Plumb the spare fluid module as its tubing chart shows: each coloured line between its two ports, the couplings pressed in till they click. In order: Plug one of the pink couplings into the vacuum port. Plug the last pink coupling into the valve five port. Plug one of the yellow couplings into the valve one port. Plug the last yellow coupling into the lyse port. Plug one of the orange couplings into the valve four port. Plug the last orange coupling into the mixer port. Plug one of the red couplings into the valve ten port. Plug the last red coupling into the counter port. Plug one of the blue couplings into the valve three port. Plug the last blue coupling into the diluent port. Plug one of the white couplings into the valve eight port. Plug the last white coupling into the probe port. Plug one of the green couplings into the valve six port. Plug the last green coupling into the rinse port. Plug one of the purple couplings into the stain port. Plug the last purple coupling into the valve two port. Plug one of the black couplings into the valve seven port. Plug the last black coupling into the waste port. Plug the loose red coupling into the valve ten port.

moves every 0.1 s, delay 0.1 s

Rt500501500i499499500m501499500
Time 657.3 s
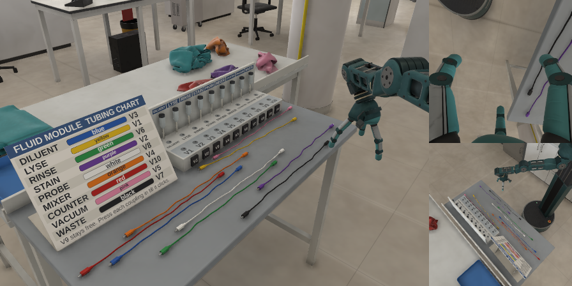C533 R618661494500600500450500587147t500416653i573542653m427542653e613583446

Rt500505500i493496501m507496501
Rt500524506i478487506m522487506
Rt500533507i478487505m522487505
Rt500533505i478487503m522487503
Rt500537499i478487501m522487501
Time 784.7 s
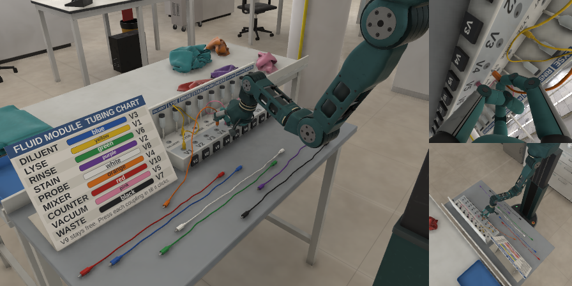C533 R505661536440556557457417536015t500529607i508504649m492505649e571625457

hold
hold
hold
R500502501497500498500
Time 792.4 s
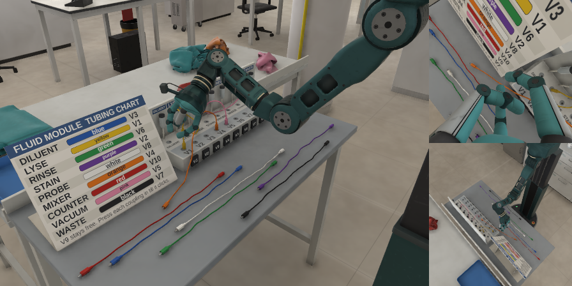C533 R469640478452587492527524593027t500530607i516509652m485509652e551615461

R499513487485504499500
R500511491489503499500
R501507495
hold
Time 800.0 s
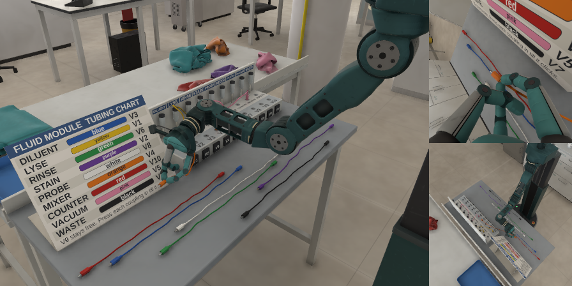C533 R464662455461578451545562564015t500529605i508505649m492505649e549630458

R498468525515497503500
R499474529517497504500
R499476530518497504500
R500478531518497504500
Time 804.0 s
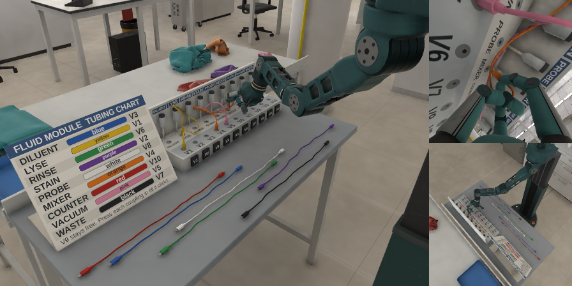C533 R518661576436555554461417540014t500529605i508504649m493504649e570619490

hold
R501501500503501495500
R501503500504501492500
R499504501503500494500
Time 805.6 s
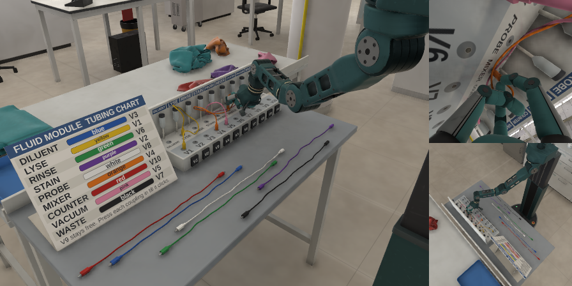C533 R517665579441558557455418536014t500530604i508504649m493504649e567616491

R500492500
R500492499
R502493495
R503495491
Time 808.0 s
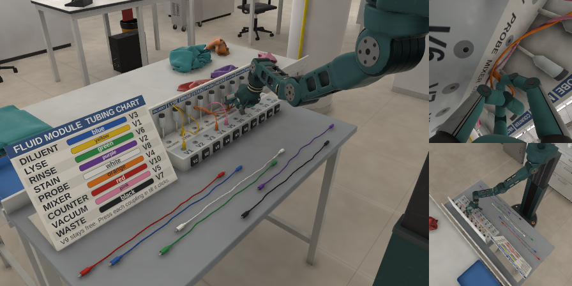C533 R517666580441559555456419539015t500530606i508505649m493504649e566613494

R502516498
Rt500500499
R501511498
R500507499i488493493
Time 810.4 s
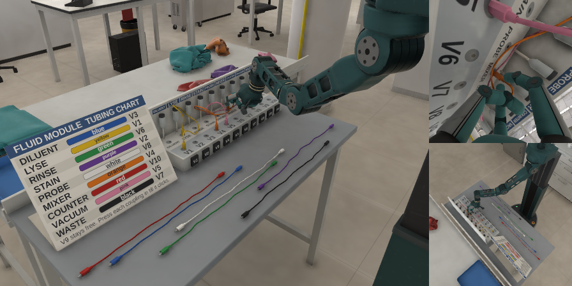C533 R519664575442562553454422542025t500530605i514508652m486508652e568618490

Rt500500501
hold
hold
Rt500500501
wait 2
R499504505501500501500
R497508510501500502500
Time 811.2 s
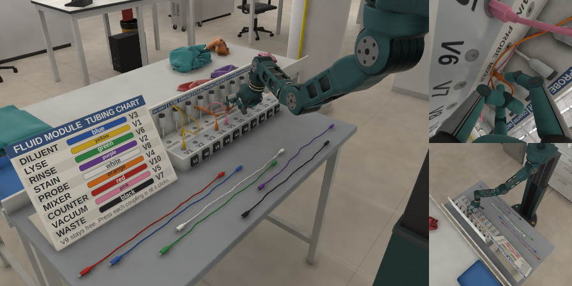C533 R519664575442562553454422542026t500530606i515509652m485509652e568618490

R496506510
R496502507
hold
hold
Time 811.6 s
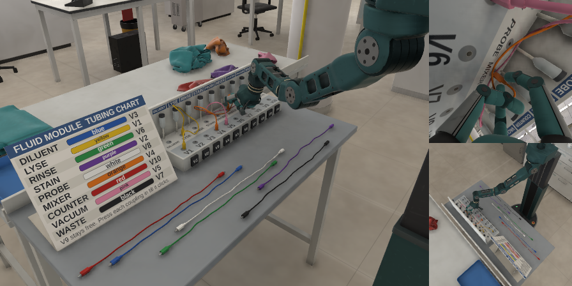C533 R517666579441560554456420541026t500530607i515509652m485509652e567614493

R500499500501500500500
hold
hold
hold
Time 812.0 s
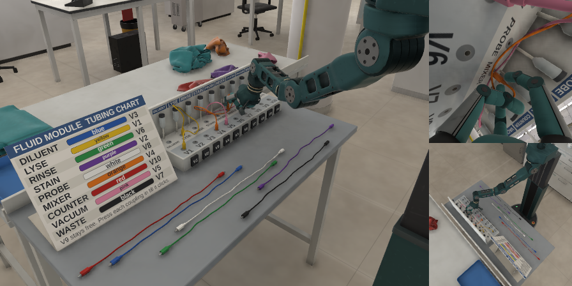C533 R517666579441560554456420540026t500530607i515509652m485509652e567614493

Ri483490491m517490491
Ri481489489m519489489
R500500499i482490488m518489488
Ri483490487m518490487
hold
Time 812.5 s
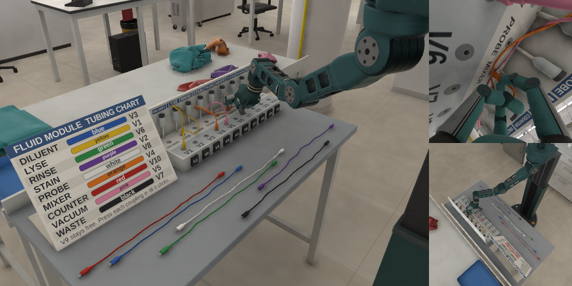C533 R517666579441560554456420540015t500530607i508504649m492505649e567614493

Rt500500499
Rm517490487
hold
hold
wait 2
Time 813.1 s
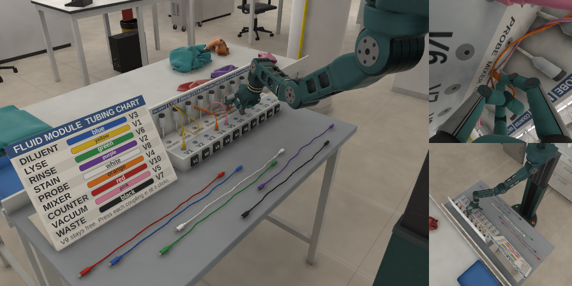C533 R517666579441560554456420540014t500530606i508504649m492504649e567614493

R499499500
R499497500
R499495500
R499493500
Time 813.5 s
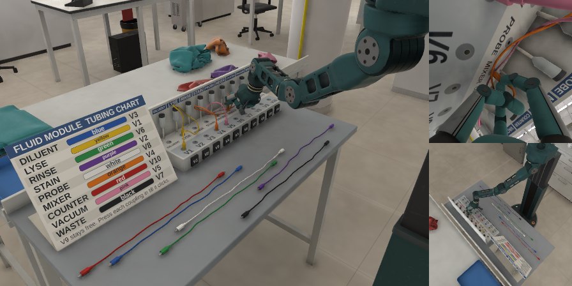C533 R517665579441560554455420540014t500530606i507504649m493504649e567614493

R500492500
R500494499
hold
R500499500
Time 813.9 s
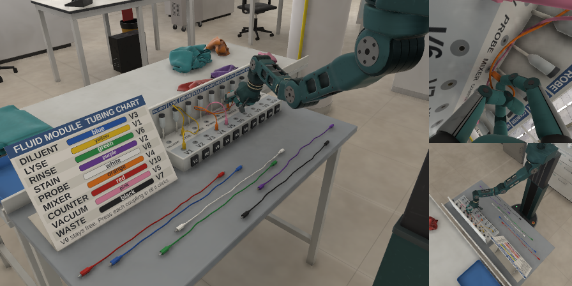C533 R517663579441560554456420540014t500530606i507504649m493504649e567614493

hold
hold
R502503499500500503500
R503505499500500505500
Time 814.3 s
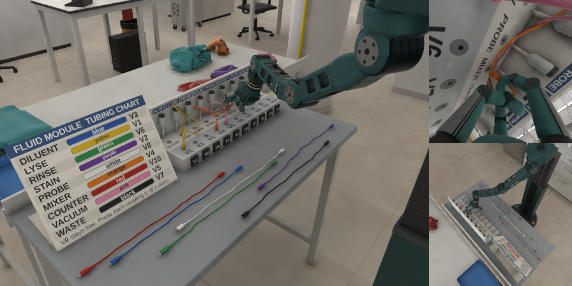C533 R517663579441560554456420540014t500530606i507504649m493504649e567614493

R503504502500500504500
R500502506
R499501508
R499501508
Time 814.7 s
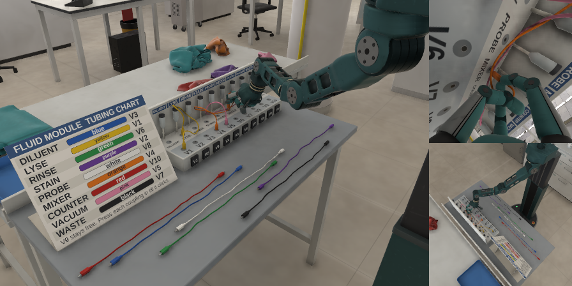C533 R517664580438557554460418540014t500530606i507504649m493504649e568614494

R499500508
R499500506
R500499503
hold
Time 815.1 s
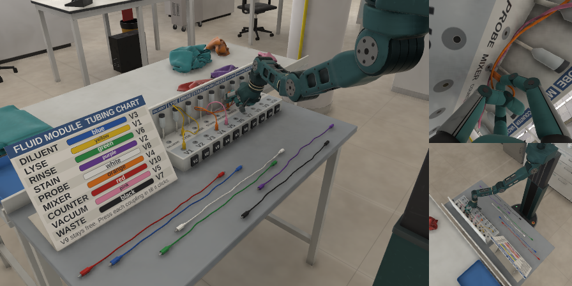C533 R517664583438557554460418540014t500530606i507504649m493504649e567609497

R501499496
R501500492
R500500489
R500499489
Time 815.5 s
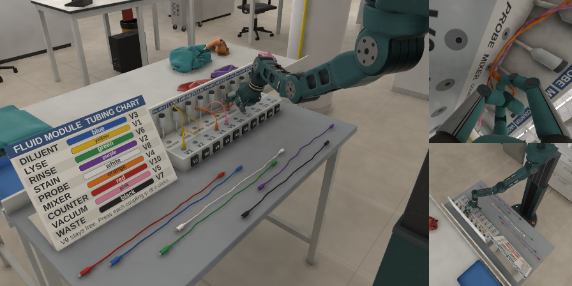C533 R517664581438557554460418540014t500530606i507504649m493504649e568612495

hold
R500500498
R500500500
hold
hold
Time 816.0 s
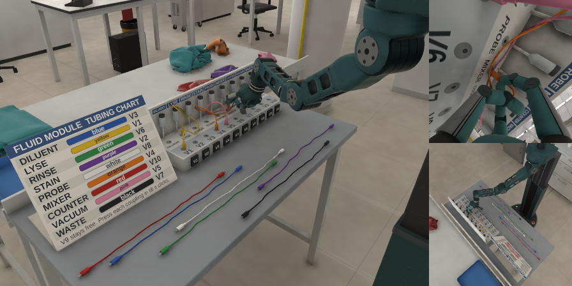C533 R517664579438557554460418540014t500530606i507504649m493504649e568615492

R502498496498500500500
R503498493496500500500
R503498491
R503499491
R502500493
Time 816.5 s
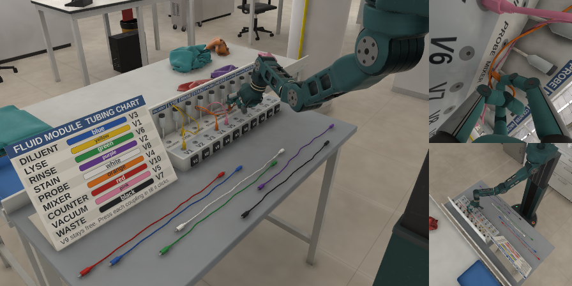C533 R518663576438559552460419543014t500530606i507504649m493504649e569617492

hold
hold
hold
R499502504498499500500
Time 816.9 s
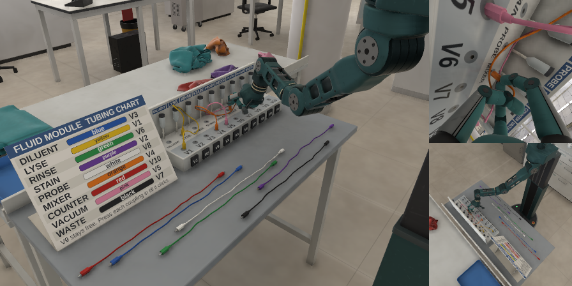C533 R519663574438559552460419543014t500530606i507504649m493504649e570619490

R498502507497499501500
R498501508
R498501507
R498500507
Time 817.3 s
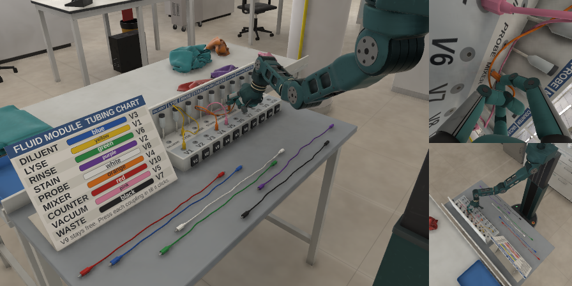C533 R518664577437560550460420545014t500530606i507504649m493504649e569615493

R498499506
R498501506
R498504505
R499505502
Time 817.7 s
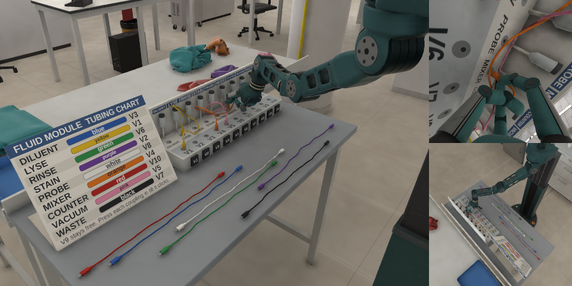C533 R517665580437560550460420545014t500530606i507504649m493504649e568611496

R500505499
hold
hold
R501507498499500499500
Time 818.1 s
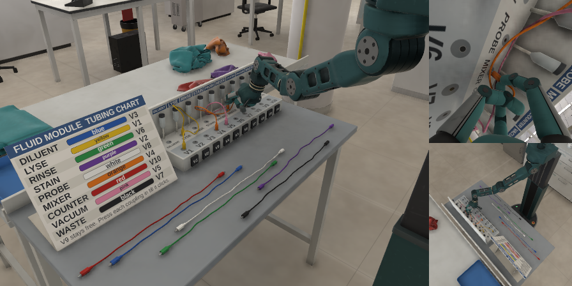C533 R517665580437559550460420544014t500530606i507504649m493504649e568609497

R501510498t500500501
R502513497
R502516497
R502516497
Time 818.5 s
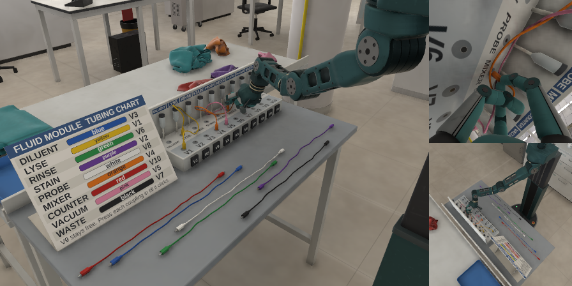C533 R517666580437558551461419544014t500530607i508504649m493504649e568609497

hold
R501513497
R500510498
hold
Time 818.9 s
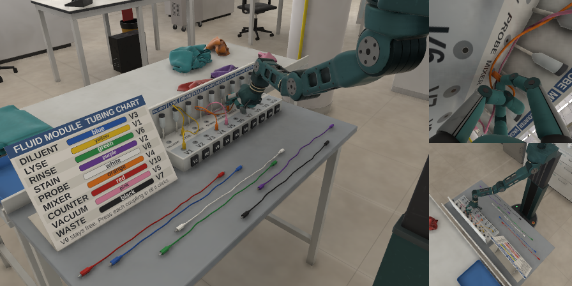C533 R517666580436558551461419543014t500530607i508504649m493504648e568609497

hold
hold
R501503499
R500496500
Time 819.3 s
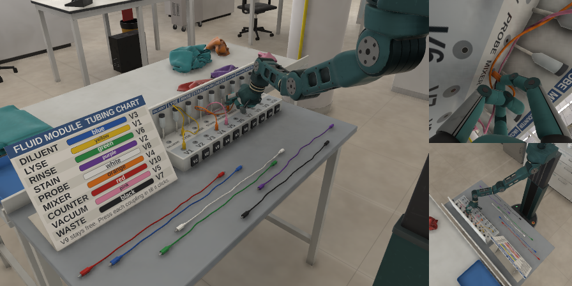C533 R517666580437559551460419544014t500530607i508504649m493504649e568609497

R499492500
R499488499
R502487494
R504492488
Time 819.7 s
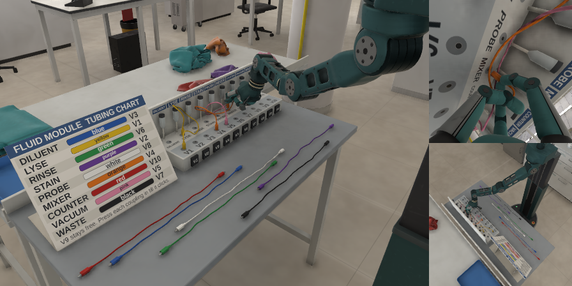C533 R517663580437560550460420545014t500530607i507504648m493504648e568610497

R503498491
hold
R500501501
hold
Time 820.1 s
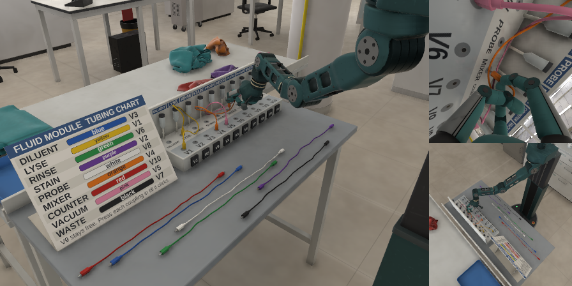C533 R518662577437560550460421545014t500530607i507504648m493504648e569614494

hold
hold
hold
hold
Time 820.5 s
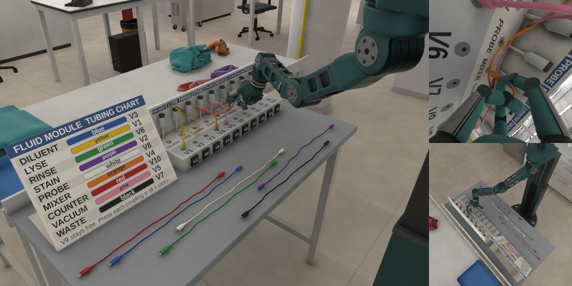C533 R518662577437560550460420545014t500530607i507504648m493504648e569614494

R499502503498500501500
R498504504496501501500
R499504505497501501500
R499504504
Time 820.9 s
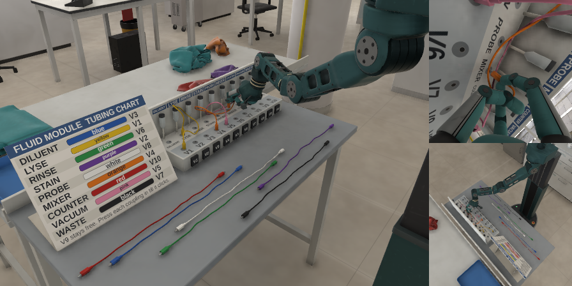C533 R518663578437561548461422548014t500530607i507504648m493504648e568611496

R499505505
R498505505
R497505506
R498505505
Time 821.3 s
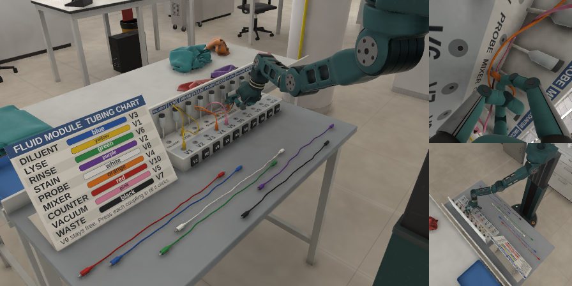C533 R517665580437561548461422548014t500530607i507504648m493504648e568607499

R499505502
R501505498
R501505497
hold
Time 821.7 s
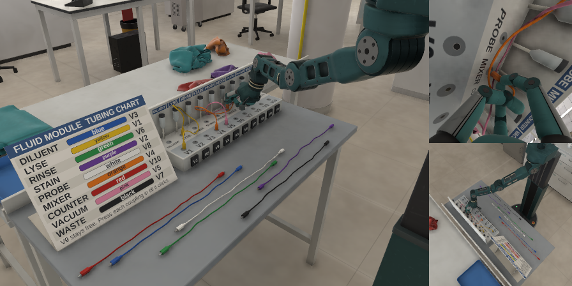C533 R516665581437560548461421548014t500530607i507504648m493504648e567603501

hold
R500500499
R500495499
R500493499
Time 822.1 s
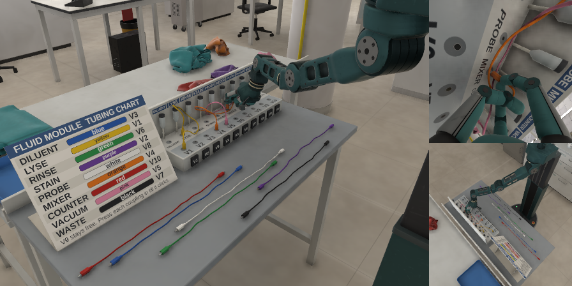C533 R517665581437561548461422548014t500530607i507504648m493504648e567604501

R501494499
R502495495
R504495491
R503498492
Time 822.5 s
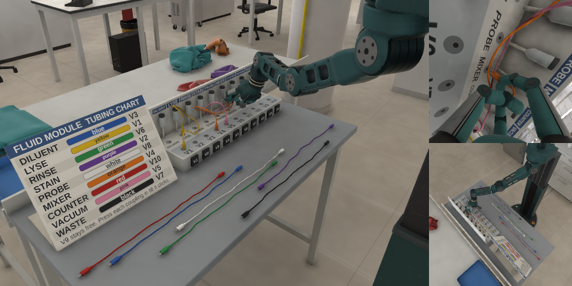C533 R517663580437561548461422549014t500530607i507504648m493504648e567607499

hold
R500500500
hold
R500500500
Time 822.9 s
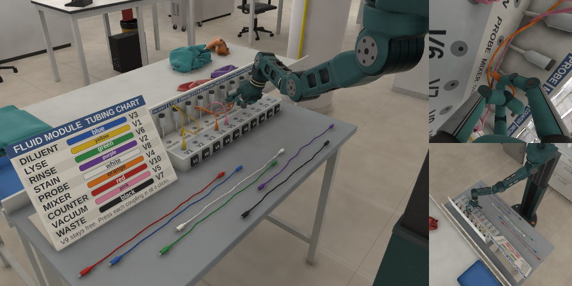C533 R518662578437561548461422548014t500530607i507504648m493504648e568610497

R500502498504500501500
R501504496509500503500
R501505495512500504500
R501503496512500503500
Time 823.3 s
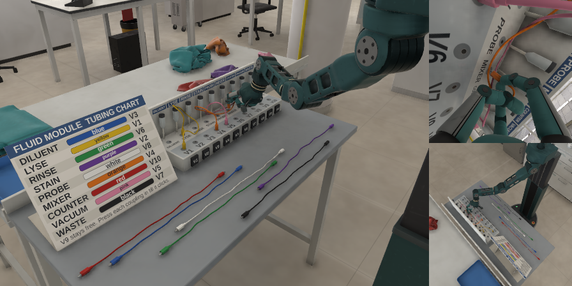C533 R518663578436555553463417542014t500530607i507504648m493504648e569615493

R500503499508500502500
R498502503
R498501505
R498501505
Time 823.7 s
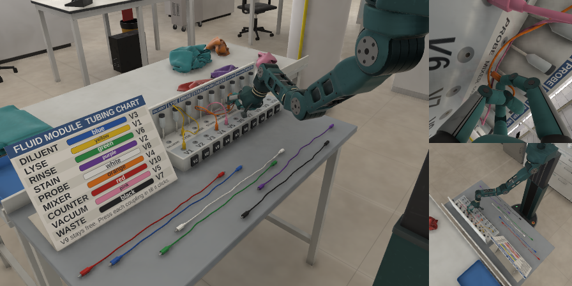C533 R517664578434549558465413534014t500530607i507504648m493504648e571621488

R499502504
R499503503
R500503502
R500503500
